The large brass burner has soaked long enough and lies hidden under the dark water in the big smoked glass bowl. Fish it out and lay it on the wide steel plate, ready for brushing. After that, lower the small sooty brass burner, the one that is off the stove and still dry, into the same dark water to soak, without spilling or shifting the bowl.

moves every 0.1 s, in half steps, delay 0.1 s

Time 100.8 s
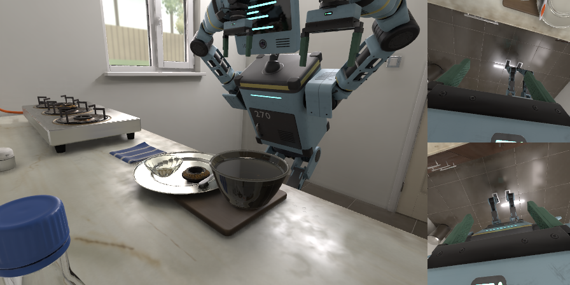C517 R522487507500600500432500573110e485469563 L572497411500600501431500573110e636469445

hold
L503500499
L507502495499502502500
L516508491498506504500
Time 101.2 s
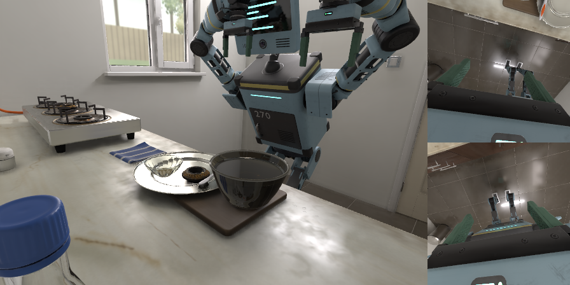C517 R522487507500600500432500573110e485469563 L572497411500600501431500573110e636469445

L527514483494510506500
L537520477494514508500e549520497
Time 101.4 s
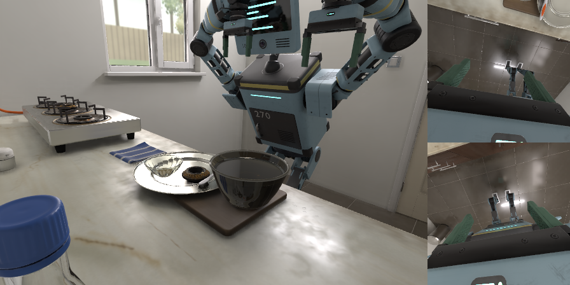C517 R522487507500600500432500573110e485469563 L574497410499600500433499574110e638470445

L545524474493518510500e560526498
L548532474491522513500e568536496
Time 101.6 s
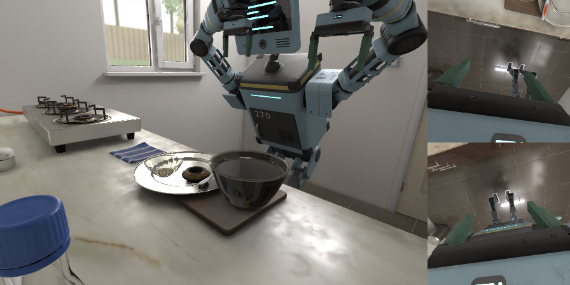C517 R522487507500600500432500573110e485469563 L578499407496600498437499577110e643472444

L547540475488526514500e573548496
L544548478487530516500e573558496
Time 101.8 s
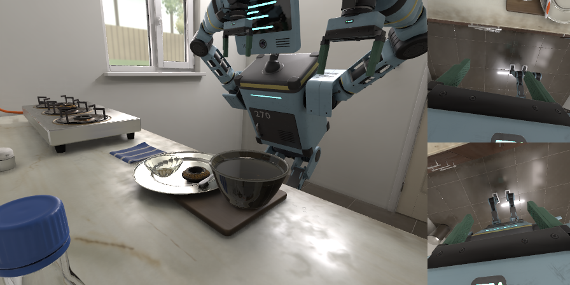C517 R522487507500600500432500573110e485469563 L583503404491599495443499582110e651476444

L534552482487532516500e569568494
L524554488484536517500e566576495
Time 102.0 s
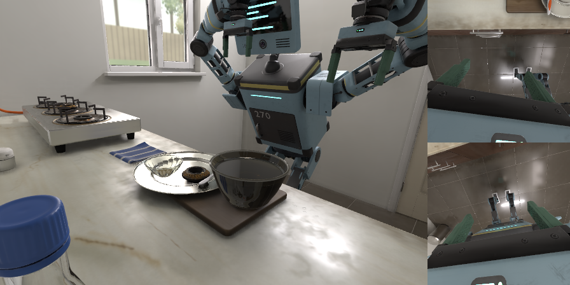C517 R522487507500600500432500573110e485469563 L588508402484598491453500588110e659482443

L512556495481538519500e559580495
L499554502481540519500e549582497
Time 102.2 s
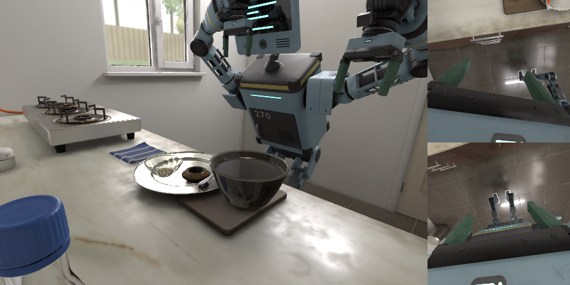C517 R522487507500600500432500573110e485469563 L591514400476596488465503594110e666490443

L489550508481540519500e537584495
L480542512479538518500e529578497
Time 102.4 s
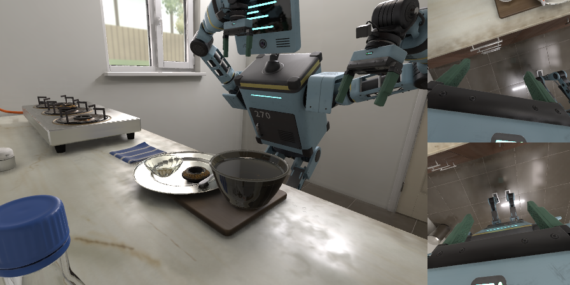C517 R522487507500600500432500573110e485469563 L591520400467593485479508597110e671499442

L473534517479534518500
L471526521483530516500
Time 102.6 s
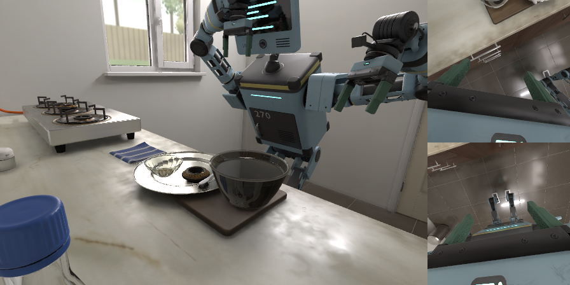C517 R522487507500600500432500573110e485469563 L589525401458589484492514599110e675508442

L474518520484526514500
L478512516487520511500
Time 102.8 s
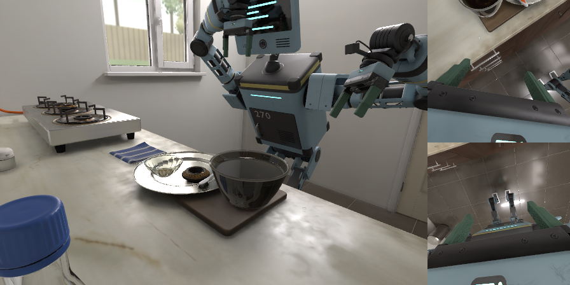C517 R522487507500600500432500573110e485469563 L586528404451585483503521598110e676516441

L483508511491514509500
L490504506495508504500
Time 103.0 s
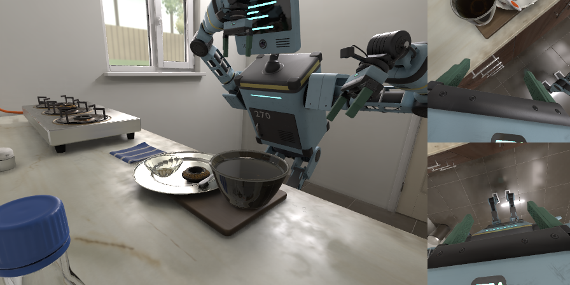C517 R522487507500600500432500573110e485469563 L583529405445582482510527596110e676521441

hold
hold
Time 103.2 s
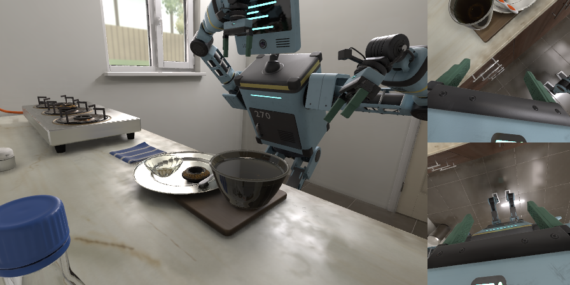C517 R522487507500600500432500573110e485469563 L582530406443580483512529595110e676523441

hold
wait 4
Re500500500 L499500502e497506496
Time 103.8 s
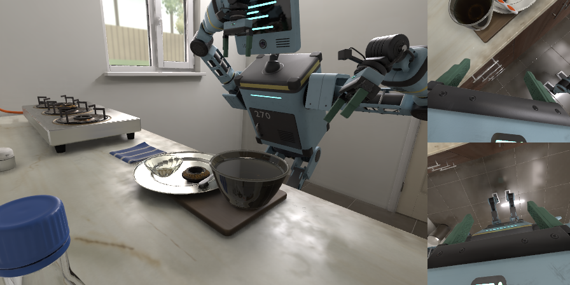C517 R522487507500600500432500573110e485469563 L582530406443581483512529595110e676522441

Re500500500 Le494510494
Le493518492
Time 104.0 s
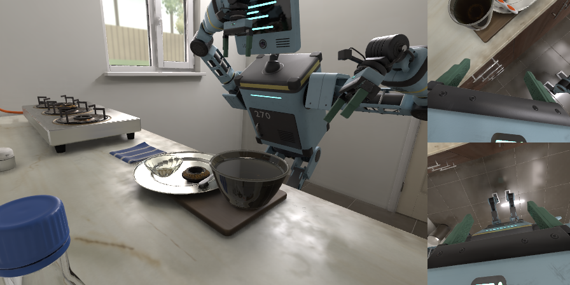C517 R522487507500600500432500573110e485469563 L582530406443581483512529595110e676523441

Le488524489
Le481536485
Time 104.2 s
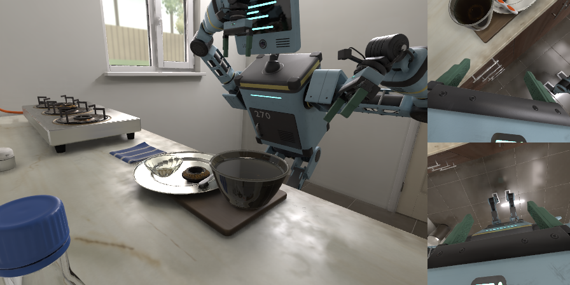C517 R522487507500600500432500573110e485469563 L582530406443580483512529595110e675525440

Le473542483
L500498500e466546482
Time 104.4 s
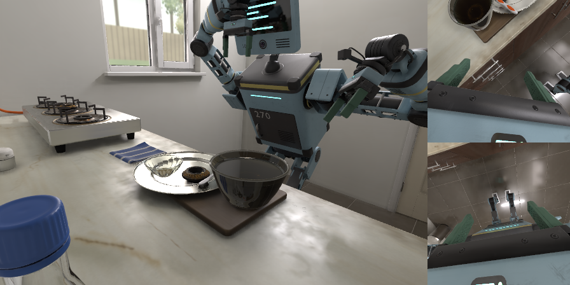C517 R522487507500600500432500573110e485469563 L582530406443581483512529595110e673528438

Le462548482
Le462548482
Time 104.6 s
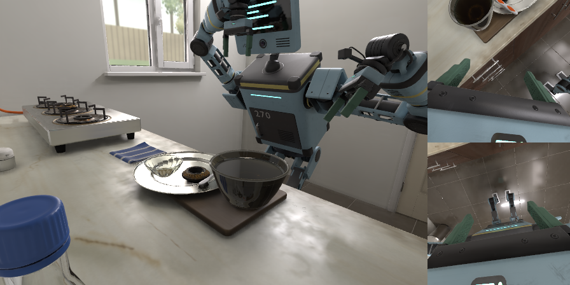C517 R522487507500600500432500573110e485468563 L582529406443580483512529595110e670533437

Le461544484
L493502496499500497460
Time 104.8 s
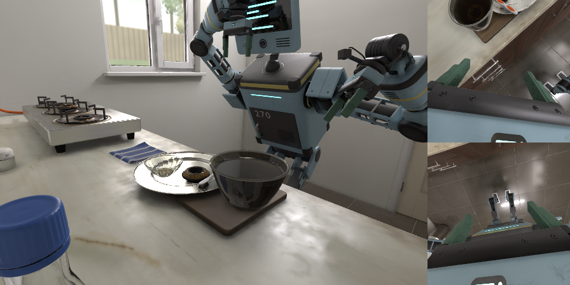C517 R522487507500600500432500573110e485469563 L582530406443580483512529595110e666539435

L479502489500500496460
L463506480502498492460e475474482
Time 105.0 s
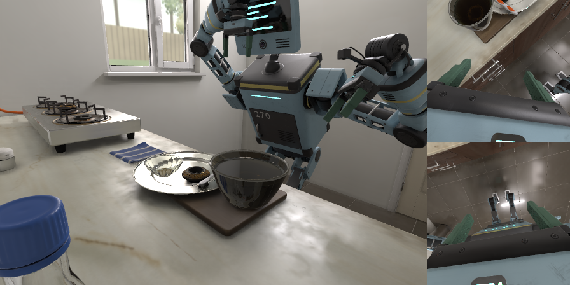C517 R522487507500600500432500573110e485469563 L581530406444581483513529595100e662541433

L450510475501498489460
L444510470500498487460e430494469
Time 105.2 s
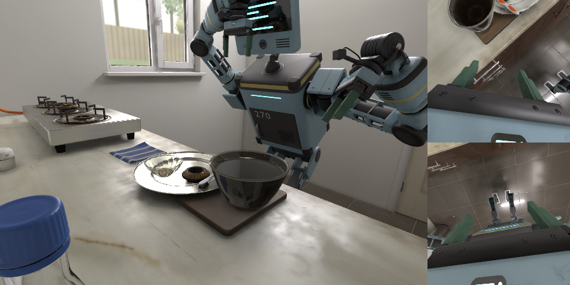C517 R522487507500600500432500573110e485469563 L578530404446583483513528595072e659539431

L428514464502500483460e413484467
L416514457503498481460e410468470
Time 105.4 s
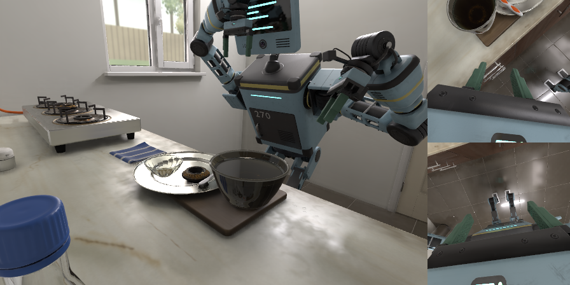C517 R522487507500600500432500573110e485469563 L572532401450585483514527595043e651538428

L408516455501498480472e402462475
L408516455501498480500e397456481
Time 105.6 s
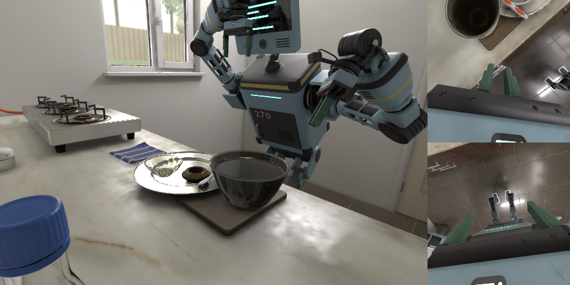C517 R522487507500600500432500573110e485469563 L563533396457589485515524596014e641535424

L413516456502498476500e389458491
L421516458502496471500e385450500
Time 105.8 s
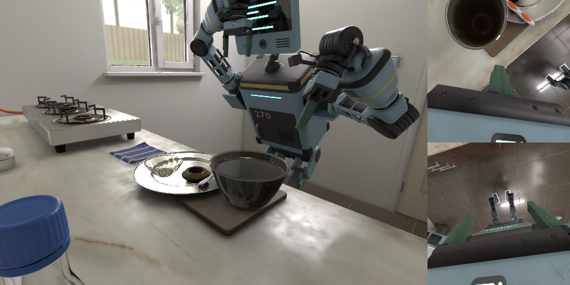C517 R522487507500600500432500573110e485469563 L553535391464592485517522596000e630530422

L423520461502496474500e391452510
L424524459501498480500
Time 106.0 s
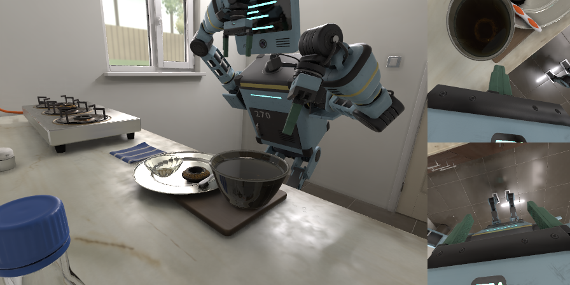C517 R522487507500600500432500573110e485469563 L544537387475596486518519597000e617525422

L428530461501498485500
L434536467499498488500
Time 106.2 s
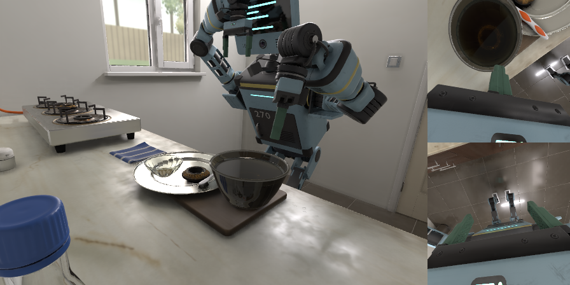C517 R522487507500600500432500573110e485469563 L536539383482598487519516597000e605520424

L444536473499500493500
L458534480500500496500
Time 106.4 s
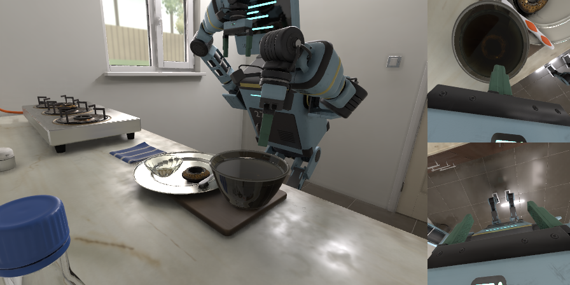C517 R522487507500600500432500573110e485469563 L529543379487598488519515597000e594517428

L474528486499500497500
hold
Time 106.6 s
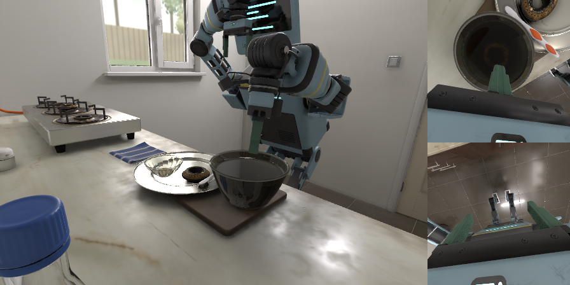C517 R522487507500600500432500573110e485469563 L524546377490599488519514597000e585515432

hold
hold
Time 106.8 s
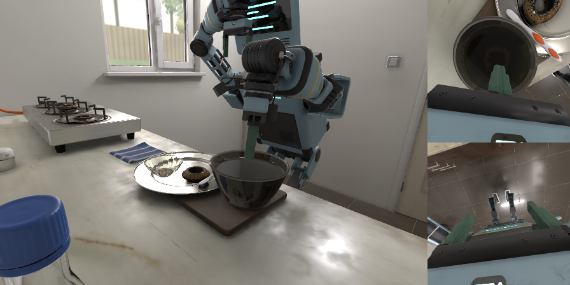C517 R522487507500600500432500573110e485469563 L523548376490599487519514597000e582514434

hold
hold
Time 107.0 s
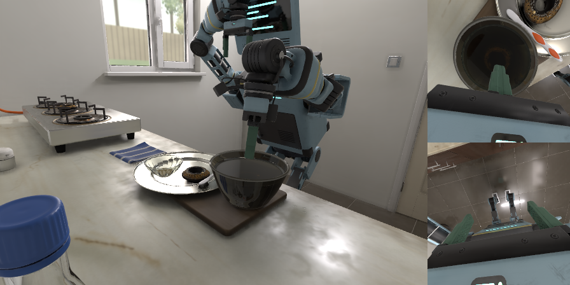C517 R522487507500600500432500573110e485469563 L523548376490599487519515597000e582515434

L502516496501500498500
L504530493
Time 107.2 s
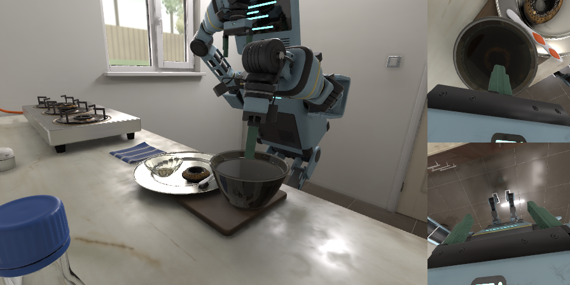C517 R522487507500600500432500573110e485469563 L523548376490599487519515597000e582515434

L502542492
L500546491
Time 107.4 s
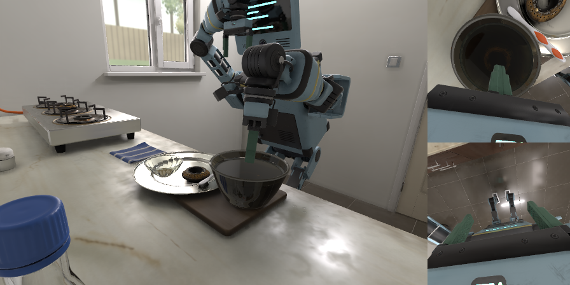C517 R522487507500600500432500573110e485469563 L523551375491599488519514597000e582516434

L498548492
L496546495
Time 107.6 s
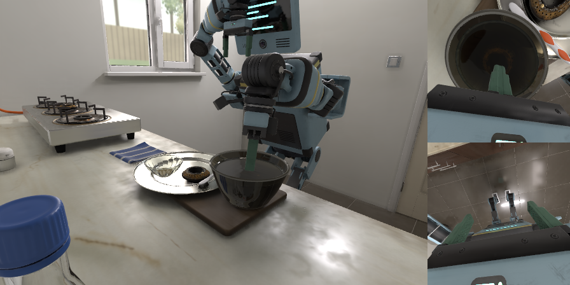C517 R522487507500600500432500573110e485469563 L523556374491599488519514597000e583519433

L496538495
L497528496
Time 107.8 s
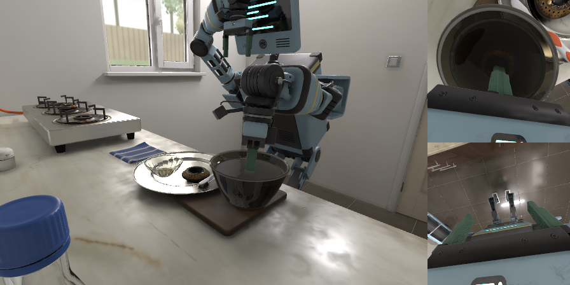C517 R522487507500600500432500573110e485469563 L523561374491599488519514597000e582521433

L497522496
L497522496
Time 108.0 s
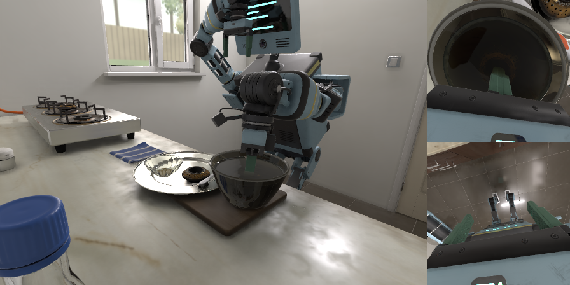C517 R522487507500600500432500573110e485469563 L522564373491599488519514597000e582523433

L499522497
L498520499
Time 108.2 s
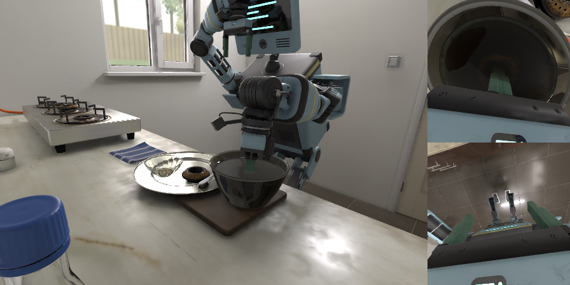C517 R522487507500600500432500573110e485469563 L522567373491599488519514597000e581524434

L498512499
L498502499500500500514
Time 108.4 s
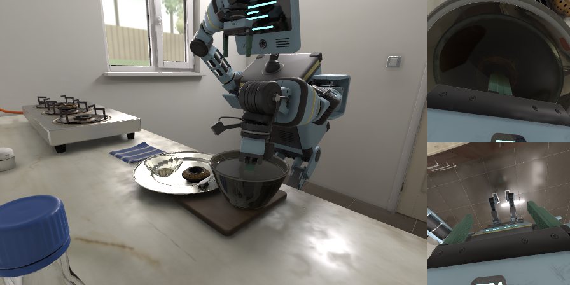C517 R522487507500600500432500573110e485469563 L522569373491599488519514597000e581525434

L500496500500500500512
L500494500
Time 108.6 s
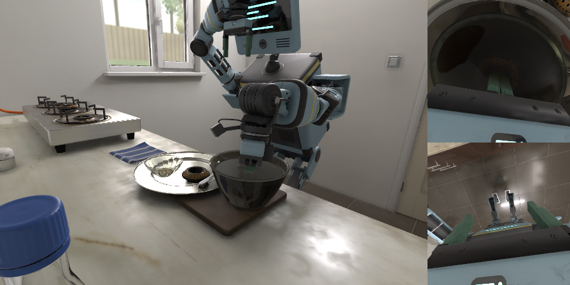C517 R522487507500600500432500573110e485469563 L522570373491599488519514597003e581525434

hold
hold
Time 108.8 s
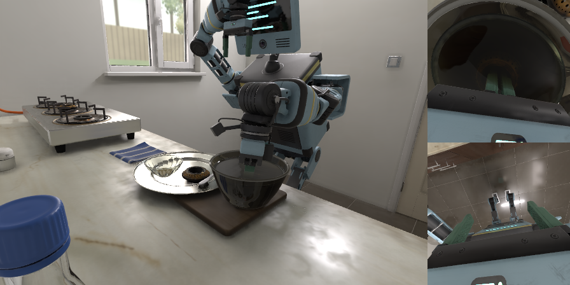C517 R522487507500600500432500573110e485469563 L522569373491599488519514597005e581525434

hold
hold
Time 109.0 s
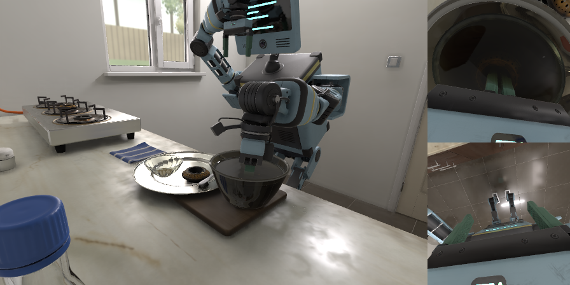C517 R522487507500600500432500573110e485469563 L522569373491599488519514597005e581525434

hold
hold
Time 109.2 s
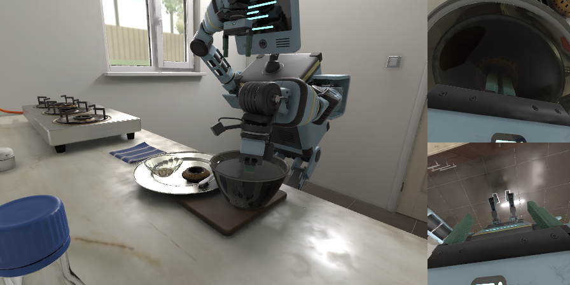C517 R522487507500600500432500573110e485469563 L522569373491599488519514597005e581525434

L499488502
L501474503
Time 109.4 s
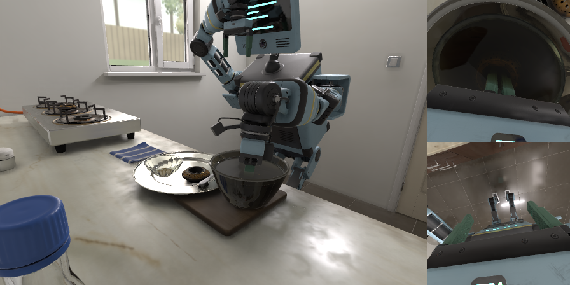C517 R522487507500600500432500573110e485469563 L522569373491599488519514597005e581525434

L503458504
L506450506
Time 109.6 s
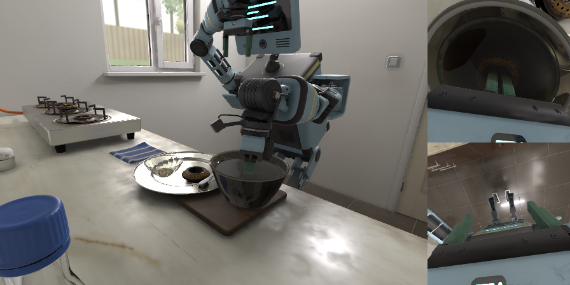C517 R522487507500600500432500573110e485469563 L522566373491599488519514597005e581523434

L505444507
L507446508
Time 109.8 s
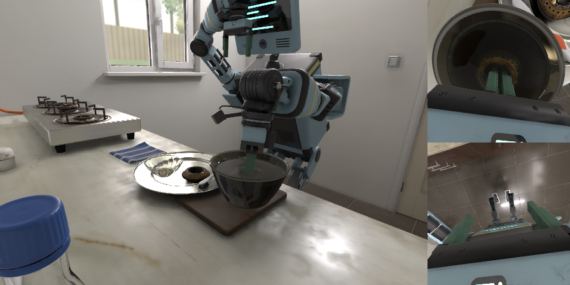C517 R522487507500600500432500573110e485469563 L522561373490599488519514597005e581521434

L505444507
L508444506
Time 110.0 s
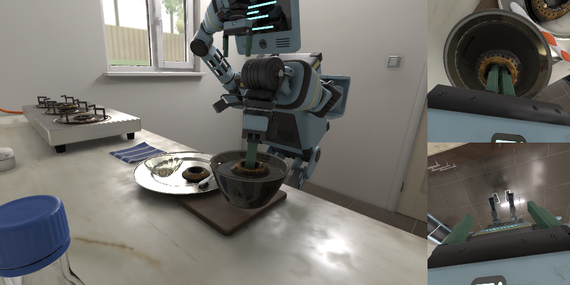C517 R522487507500600500432500573110e485469563 L523555374491599488519514597006e582518433

L505450507
L504462505
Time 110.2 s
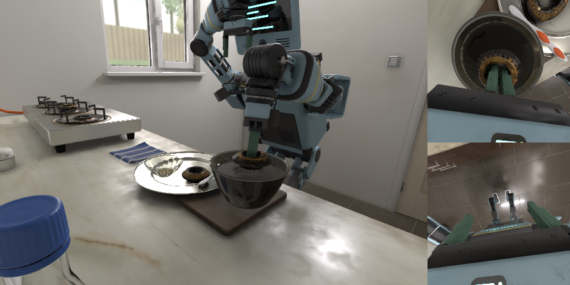C517 R522487507500600500432500573110e485469563 L524549375491599488519514597006e582515434

L503476504
hold
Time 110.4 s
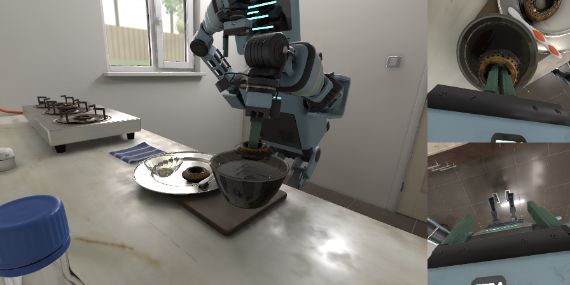C517 R522487507500600500432500573110e485469563 L524545375490599488519514597006e582513434

hold
hold
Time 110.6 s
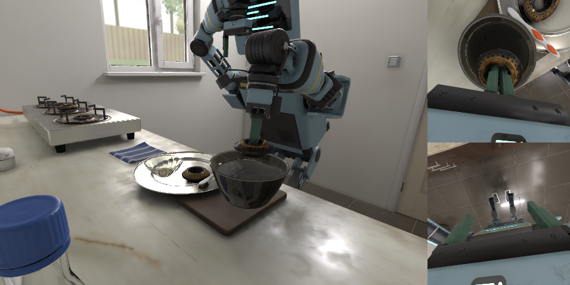C517 R522487507500600500432500573110e485469563 L524544376491599488519514597006e582512434

hold
hold
